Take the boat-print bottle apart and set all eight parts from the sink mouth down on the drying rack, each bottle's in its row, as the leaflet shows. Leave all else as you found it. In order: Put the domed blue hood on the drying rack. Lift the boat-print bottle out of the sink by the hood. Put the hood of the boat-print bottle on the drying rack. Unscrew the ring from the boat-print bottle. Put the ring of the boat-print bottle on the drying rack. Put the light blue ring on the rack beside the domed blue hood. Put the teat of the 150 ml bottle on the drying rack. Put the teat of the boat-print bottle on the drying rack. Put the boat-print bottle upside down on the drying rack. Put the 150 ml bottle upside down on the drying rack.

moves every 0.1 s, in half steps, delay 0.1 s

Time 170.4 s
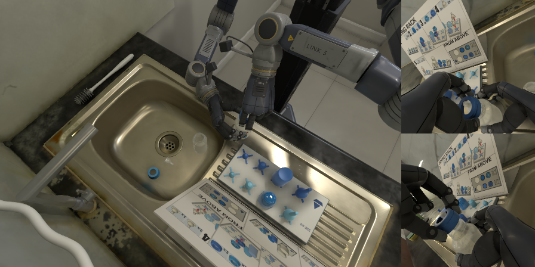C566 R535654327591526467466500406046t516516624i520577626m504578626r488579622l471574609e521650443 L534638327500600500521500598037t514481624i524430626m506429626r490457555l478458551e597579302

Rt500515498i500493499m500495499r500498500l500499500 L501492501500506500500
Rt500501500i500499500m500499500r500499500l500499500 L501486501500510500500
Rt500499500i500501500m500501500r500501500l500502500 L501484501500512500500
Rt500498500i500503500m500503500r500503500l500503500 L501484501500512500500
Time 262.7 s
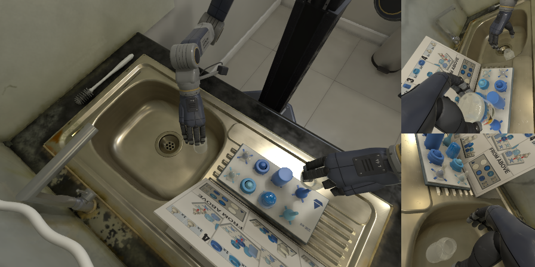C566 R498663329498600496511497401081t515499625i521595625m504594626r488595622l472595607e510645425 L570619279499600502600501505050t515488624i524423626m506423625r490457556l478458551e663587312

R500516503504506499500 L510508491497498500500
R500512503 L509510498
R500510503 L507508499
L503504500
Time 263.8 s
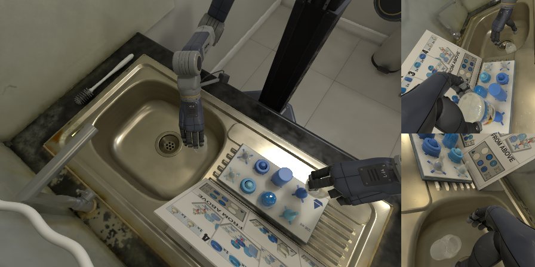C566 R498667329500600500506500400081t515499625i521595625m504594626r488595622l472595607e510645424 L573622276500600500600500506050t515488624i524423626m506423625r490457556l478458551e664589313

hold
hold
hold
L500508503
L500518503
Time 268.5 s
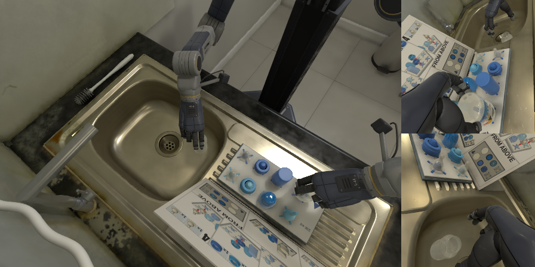C566 R498667329500600500506500400096t515491624i523604625m505602626r489548598l477556604e510645424 L573641276500600500600500506050t515488624i523422625m506423626r490457556l478458551e664600316

Rm500502500l499501478
Rr500500498l500502494
Rr500500498l500501497
Rt500510502i500492502m500495501l501500497 Lt501486499i500508499m500507499
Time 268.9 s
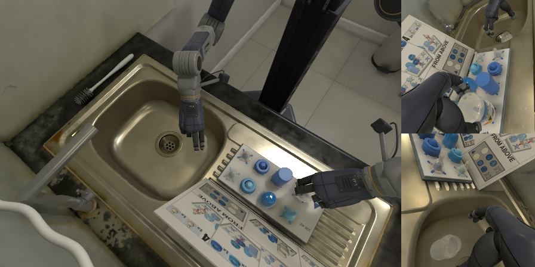C566 R498667329500600500506500400096t515488623i524606624m506606625r490540568l478539563e510645424 L573641276500600500600500506050t515488624i523422625m506423626r490457556l478458551e664600316

R500502503t500518501i500483501m500488500 Lt500495500i500503500m500502500
R500506503t500516501i500485501m500488500 Lt500501500i500499500m500499500
R500508503t500512500i500489500m500489500 Lt500502500i499498500m500498500
R500508503t500507500i500489500m500488500 Lt500503500i499497500m500497500
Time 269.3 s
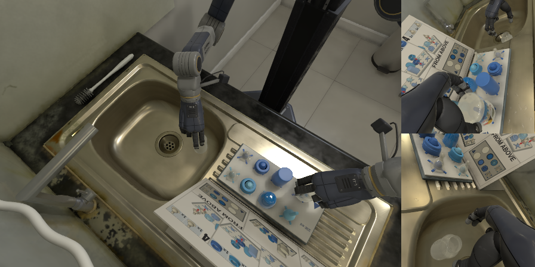C566 R498668329500600500506500400072t515505624i523589625m506594625r490540566l479539560e510645425 L573641276500600500600500506053t515489624i523421625m506421626r490457556l478458551e664600316

R500508503t500507500i500495500m500488500 Lt500504500i500496500m500496500
R498508504t500506500i500496500m500494500 Lt500510500i500488500m500487500r500501502l500501501
R498508504i500497500m500495500 Lt500508500i501489500m500488499r500502506l501502505
R500506503i500497500m500499500 Lt500504500m500492499r500501504l500501504
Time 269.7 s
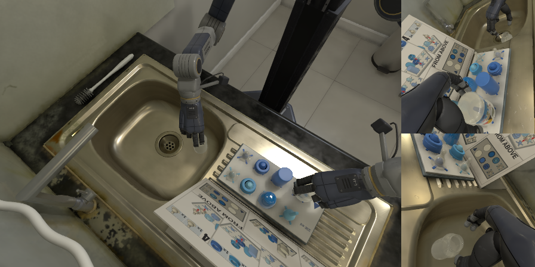C566 R498670329500600500506500400054t515513624i523582626m506583625r490540566l479539560e511645425 L573641276500600500600500506070t515497625i523412626m506412626r490458557l478459552e664600316

R500506503t500510499i500494499m500495499r500501498l500500498 Ll500501503
R501508504t500503500i500498500m500498500r500501500l501500500 Lr500500502l500500502
R501508504t500498500i500501500r500500501l500500501
R500508503r500500501l500500501 Lr500500502l501500502
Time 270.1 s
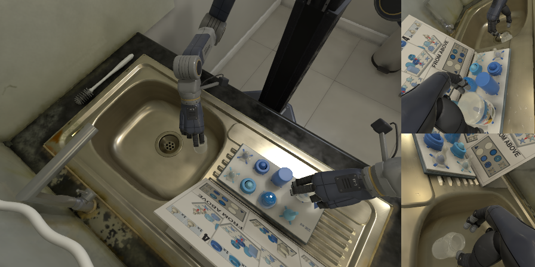C566 R498672329500600500506500400044t515519624i523577625m506579625r490540565l479539559e512646426 L573641276500600500600500506076t515499625i524408625m506407625r490459562l478460557e664600316

R500508503 Lr500500502
R500508503 Lr500500502l500500502
R500510503 L500490503r500500502
R500510503 L501482504l500500501
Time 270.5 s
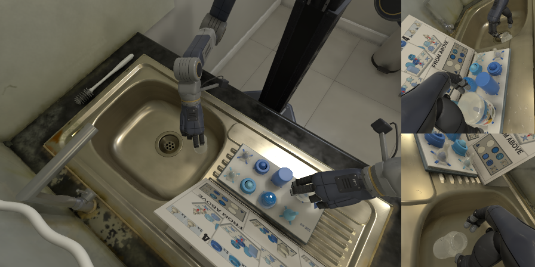C566 R498674329500600500506500400050t515514624i523579625m506579625r490540566l478539560e512646426 L573641276500600500600500506076t515499625i524408625m506407625r490459564l478460559e664600316

R500510503 L501480504r500501501
R500510503 L500480503r500501501
R500510503 L500480503
R500510503 L500480503
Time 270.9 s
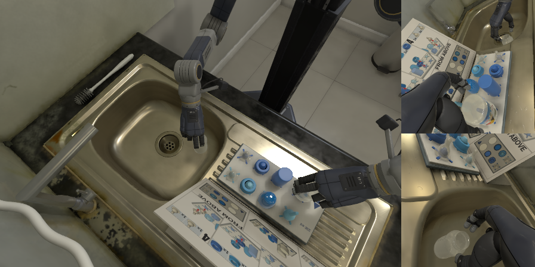C566 R498676329500600500506500400050t515514624i523579625m506579625r490540566l478539560e513647427 L573637276500600500600500506076t515499625i524408625m506407625r490460566l478460559e664598316

R501510501 L500480503
R501510501 L500480503
R500510503 L500480503
R500508503 L500482503
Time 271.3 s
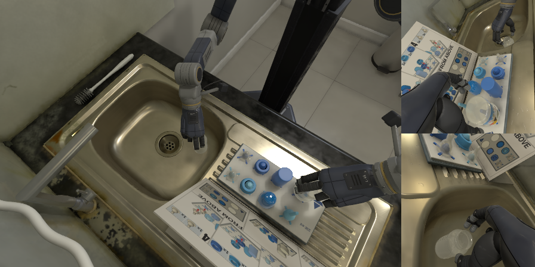C566 R498679329500600500506500400050t515514624i523579625m506579625r490540566l478539560e514647427 L573633276500600500600500506076t515499625i524408625m506407625r490460566l478460559e664596315

R499504501 L500488503
hold
R500498503
hold
Rt500505500i500496500m500496500
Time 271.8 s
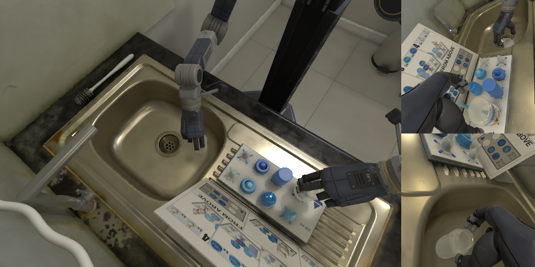C566 R498680329500600500506500400050t515514624i523579625m506579625r490540566l478539560e514647427 L573631276500600500600500506076t515499625i524408625m506407625r490460566l478460559e664595315

Ri500495500m500495500
Rt500505500i500495500m500495500
Rt500504500i500495500m500495500
Rt500503500i500495500m501495500
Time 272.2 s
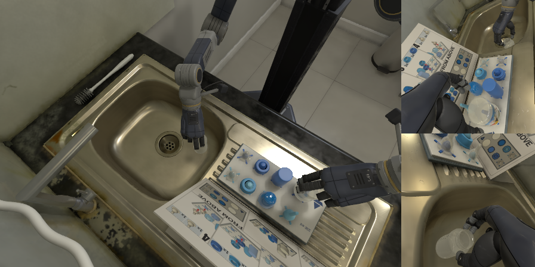C566 R498680329500600500506500400041t515519624i523574625m506574625r490540566l478539560e514647427 L573631276500600500600500506076t515499625i524408625m506407625r490460566l478460559e664595315

Rt500503500i500495500m501495500
Rt500503500i500495500m500495500
Rt500504500i500495500m500495500
Rt500499500i500501500m500494500
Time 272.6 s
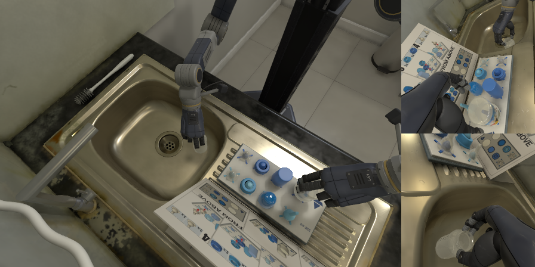C566 R498680329500600500506500400032t515522624i524569625m507568626r490540566l478539560e514647427 L573631276500600500600500506076t515499625i524408625m506407625r490460566l478460559e664595315

Rt500503499i500498499m500498499
Rt501512498i499495499m500496498r500500498l500500498
Rt501516497i499493499m499495498r500500497l501500497
Rt501512498i499495499m500496498r500500497
Rt501513497i499493498m500494497r500500497l501501497
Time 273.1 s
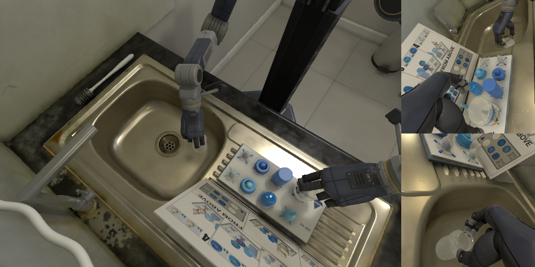C566 R498680329500600500506500400029t515523624i524568626m506567626r490540564l478539558e514647427 L573631276500600500600500506076t515499625i524408625m506407625r490460566l478460559e664595315

Rr500500497
Rr500500497l500500498
Rr500500497l500500498
hold
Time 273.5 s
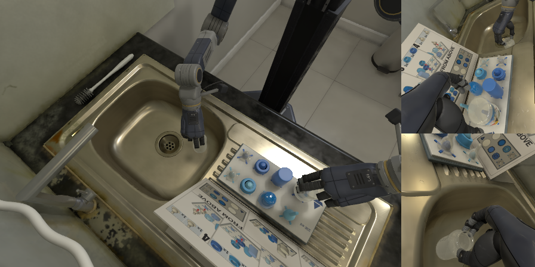C566 R498680329500600500506500400029t515523624i523568625m506567625r490540560l479540554e514647427 L573631276500600500600500506076t515499625i524408625m506407625r490460566l478460559e664595315

Rr500501497l500501498
Rt501514497l500501498 L500496503
R500490503i499492498 L498490504
R500480503m499493498r500501499l500501499 L497484505e498486494
R500474503t501515497l500501499 L497482505e498484494
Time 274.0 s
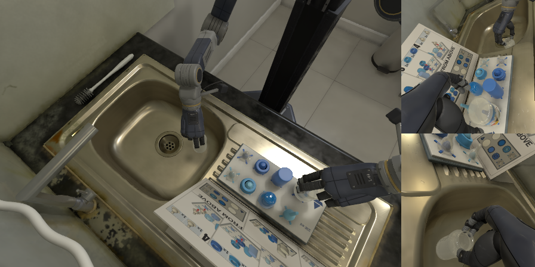C566 R498679329500600500506500400029t515523624i524568625m506567625r490541557l478541552e514647427 L573631276500600500600500506076t515499625i524408625m506407625r490460566l478460559e664595314

R500474503r500501499 L497482505
R500476503r500502499 L497482505
R500474503t501516496 L495482507503500500500
R498464504497500497500i499491498 L488478511511496504500
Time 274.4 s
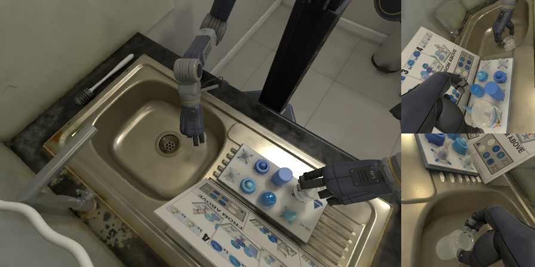C566 R498674329500600500506500400029t515523624i524568625m506566625r490542556l478542551e513646426 L572627276500600500600500506076t515499625i524408625m506407625r490460566l478460559e664592314

R498456507495500494500 L481474517521490506500
R497452508495502494500t501517496m500492497 L478472520525488507500
R495450510496502493500 L476472518526486509500
R495450510496500493500i499490497 L476474518526486509500
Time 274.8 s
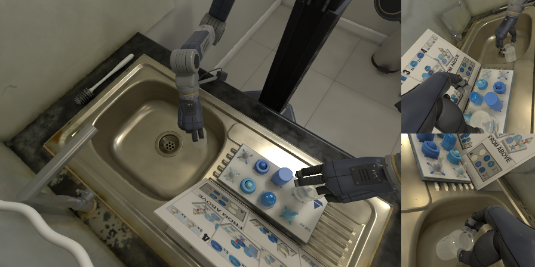C566 R498666330502600498505498400028t515523624i524568625m506566625r490543556l478542551e511645426 L569623279497599511599502511076t515499625i524408625m506407625r490460566l478460559e661592312

R495450510495500494500 L479476519528488507500e486496491
R497450508495502494500 L478474520528488507500
R498450507495502491500 L476474518526486509500
R497452508491502487500 L478482517528486510500
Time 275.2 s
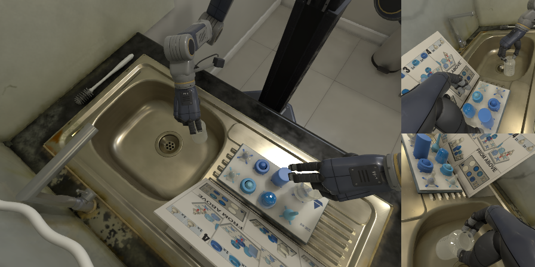C566 R497654331508600494504493400028t515523624i524567625m506566625r490543556l478542551e508644424 L563616284488594532597505523076t515499625i524408625m506407625r490460566l478460559e659591310

R498454510486504481500 L476488516529486509500
R498456510483504475500 L475490517531486508500
R498458510483504475500 L475490517529486509500
R498458510482504476500 L475490517529484509500e494512500
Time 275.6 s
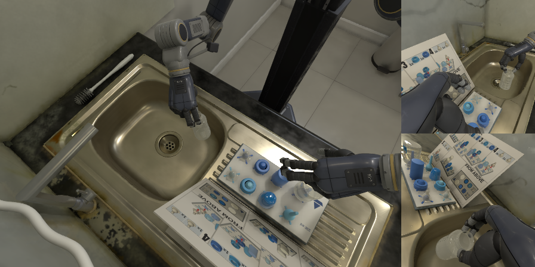C566 R497644332521597484500484401028t515523624i524567625m506566625r490543556l478542551e508643425 L558613287478584550594505534076t515499625i524408625m506407625r490460566l478460559e657595310

R498458510482504476500 L475490517529484509500
R496458511482504476500 L476492518529486509500
R497458508483504475500 L476492518531486510500
R497458508483504475500 L475492517529486509500
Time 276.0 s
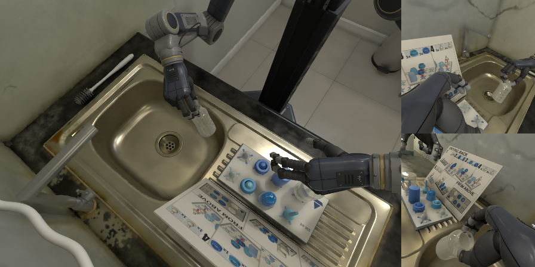C566 R497635333537588471493471405028t515523624i524567625m506566625r490543556l478542551e509645426 L552611291466569564589502545076t515499625i524408625m506407625r490460566l478460559e656599310

R497460508482504476500 L473494518529486509500
R498468510482504476500 L475500520528486507500
R499474508483504475500 L478506520526486509500e498524510
R501478507482504473500 L479508519526488509500
